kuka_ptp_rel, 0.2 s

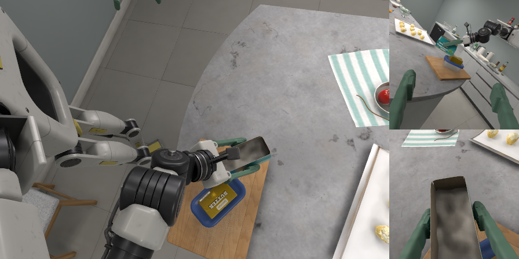R joints 135 85 -135 136 -48 -40 -50, 479 -467 188, 70 -7 -71, -9 -100 0, 63. L joints 44 50 -31 115 -48 30 -104, 433 107 278, 0 -99 -12, -93 -4 38, 124. Torso joints 571. Camera 382 -550 786, 2 34 -94, 88 -45 -15

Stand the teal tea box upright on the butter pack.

R: PTP_REL {A1 -3.41, A2 9.82, A3 8.43, A4 1.41, A5 -2.29, A6 6.44, A7 -10.80}
R: GRIP(57.6)
L: PTP_REL {A1 0.00, A2 0.04, A3 0.04, A4 -0.02, A5 0.00, A6 0.06, A7 -0.01}
